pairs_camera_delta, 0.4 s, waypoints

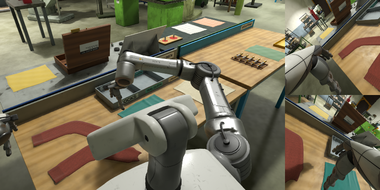R -128 31 1014, 2 82 58, -43 -51 74, 104, tips 9 -10 133, 25 112 135, 7 113 135, -11 113 131. L -480 164 741, 2 82 58, 42 52 -74, 104, tips 9 10 133, 25 -112 135, 7 -113 135, -11 -113 131. Base. Camera 755, -1 -82 -58

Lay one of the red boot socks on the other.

R: position x=-9 y=+15 z=-1 rotation rx=-0.1 ry=-3.7 rz=-2.8 grip=-22 thumb thumb_x=+2 thumb_y=+13 thumb_z=+1 index index_x=+0 index_y=-14 index_z=+1 middle middle_x=+0 middle_y=-14 middle_z=+0 ring ring_x=+0 ring_y=-14 ring_z=+0 | L: position x=-3 y=+2 z=+28 rotation rx=+0.2 ry=+7.3 rz=+5.1 grip=-22 thumb thumb_x=+2 thumb_y=-13 thumb_z=+1 index index_x=+0 index_y=+14 index_z=+1 middle middle_x=+0 middle_y=+14 middle_z=+0 ring ring_x=+0 ring_y=+14 ring_z=+0 | base forward=+0 left=+1 turn_left=+0.0
